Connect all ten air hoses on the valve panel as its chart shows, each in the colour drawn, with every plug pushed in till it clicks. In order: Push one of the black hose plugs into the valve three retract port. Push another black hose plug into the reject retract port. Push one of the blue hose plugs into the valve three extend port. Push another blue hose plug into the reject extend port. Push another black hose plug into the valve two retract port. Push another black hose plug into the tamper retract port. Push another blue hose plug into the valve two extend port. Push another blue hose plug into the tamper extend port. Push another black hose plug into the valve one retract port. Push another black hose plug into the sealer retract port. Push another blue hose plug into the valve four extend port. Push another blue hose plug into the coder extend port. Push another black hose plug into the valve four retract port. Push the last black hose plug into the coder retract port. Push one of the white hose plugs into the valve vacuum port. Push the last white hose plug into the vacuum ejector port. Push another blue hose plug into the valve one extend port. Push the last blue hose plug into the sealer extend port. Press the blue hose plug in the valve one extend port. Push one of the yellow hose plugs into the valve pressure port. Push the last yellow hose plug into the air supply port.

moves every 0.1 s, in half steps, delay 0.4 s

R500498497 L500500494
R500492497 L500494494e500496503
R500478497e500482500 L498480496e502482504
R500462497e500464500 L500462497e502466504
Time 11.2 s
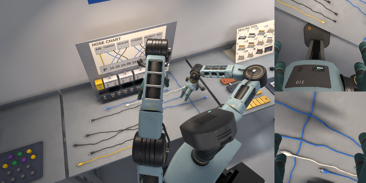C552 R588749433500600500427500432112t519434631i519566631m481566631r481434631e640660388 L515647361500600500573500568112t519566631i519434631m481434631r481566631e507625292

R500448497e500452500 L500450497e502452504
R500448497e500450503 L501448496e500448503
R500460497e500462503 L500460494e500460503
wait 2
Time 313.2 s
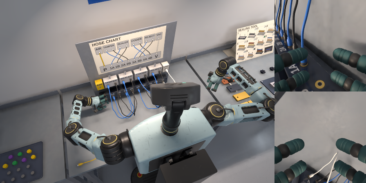C552 R615726428486599505464500407039t519472612i519528613m481528612r481472612e652681354 L441764425577558529445582482030t519523609i519477609m481477609r481523609e417706339

L546500515
L532500510
hold
hold
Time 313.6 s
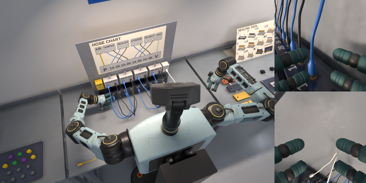C552 R615726428486599505464500407039t519472612i519528613m481528612r481472612e652681354 L450765428577557528446582481030t519523609i519477609m481477609r481523609e418706342

hold
hold
L498500496504500501500t500495500i500505500m500505500r500495500
L498502496509500502500
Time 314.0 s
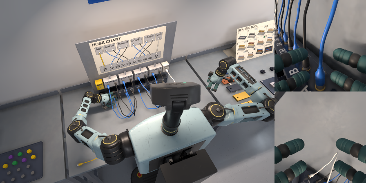C552 R615726428486599505464500407039t519472612i519528613m481528612r481472612e652681354 L455765430577557528446582481030t519523609i519477609m481477609r481523609e420707343

Lt500495500i500505500r500495500
Lt500495500i500505500m500505500r500495500
Lt500495500i500505500m500505500r500495500
Lt500495500i500505500r500495500
Lt500495500i500505500m500505500r500495500
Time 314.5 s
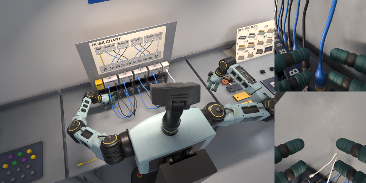C552 R615726428486599505464500407039t519472612i519528613m481528612r481472612e652681354 L455765430576557529445582483022t519519609i519481609m481481609r481519609e420707342

Lt500495500i500505500m500500501r500495500
Lt500495500i500505500m500499500r500501500
Lt500495500i500505500
L500498497497500500500t500495500i500505500
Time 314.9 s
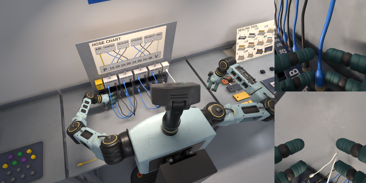C552 R615726428486599505464500407039t519472612i519528613m481528612r481472612e652681354 L455765430576557530445582484011t519513609i519486609m481486609r481514609e419708342

L500496497496500499500t500495500i500505500
L500496497494500497500t500498499i500503498m500503499r500497499
Lt500495495i500509493m500509495r500491495
Lt500491492i500514489m500513492r500486491
